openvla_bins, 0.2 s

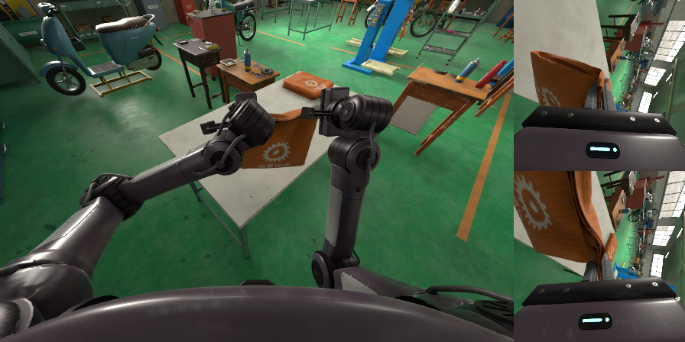R 177 -181 514, -12 -36 92, -7 -92 -37, 8. L -34 -159 496, -12 -36 92, -7 -92 -37, 8. Base. Head 0 52. Camera 693, 0 -62 -78

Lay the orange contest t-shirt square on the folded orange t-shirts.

130 128 129 128 128 128 14 130 128 129 128 128 128 16 142 110 132 128 128
